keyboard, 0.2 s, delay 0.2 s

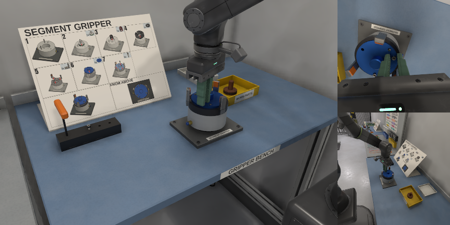R 97 343 650, 0 100 0, -62 0 -78, 15. Base. Camera 459, 1 51 86, 100 -1 0

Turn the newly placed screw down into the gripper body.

> x15
